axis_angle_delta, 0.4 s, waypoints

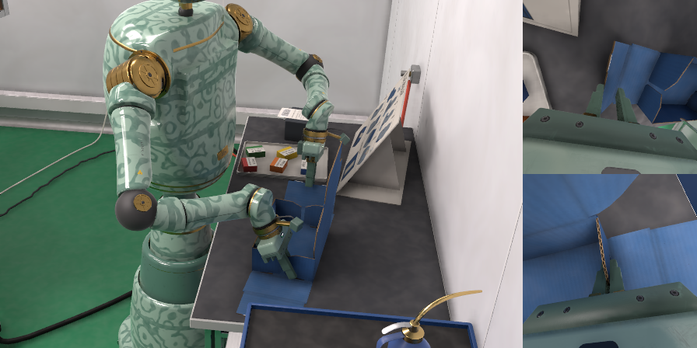R 455 -215 868, 48 6 -87, 16 -99 2, 3. L 360 131 919, 6 -27 -96, 19 -94 27, 23. Base. Camera 918 -1425 1912, -36 78 -51, 90 43 3

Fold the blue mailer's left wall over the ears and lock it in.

right position: 0.2 0.0 -0.1; gripper: 0.0
left position: 0.3 -0.7 0.8; rotation: 0.63 0.34 -0.70 0.1; gripper: 0.5
base: 0.0 0.0 -0.1
